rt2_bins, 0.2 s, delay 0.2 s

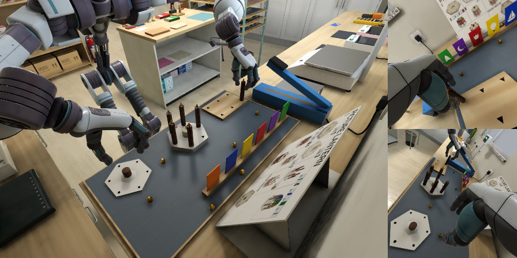R 742 -326 214, 0 0 -100, 17 99 0, 62, tips 21 17 153, 30 99 155, 5 99 155. L 681 303 117, 0 0 -100, -100 -1 0, 32, tips 21 -32 153, 29 -85 154, 6 -83 154. Base. Camera 1161 -437 610, -57 49 -66, 70 71 -7

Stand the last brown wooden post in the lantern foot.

0 128 128 128 128 128 128 122 128 128 128 128 128 128 128 128 128 128 128 128 128 128 128 211 128 127 128 128 130 128 128 131 128 128 128 128
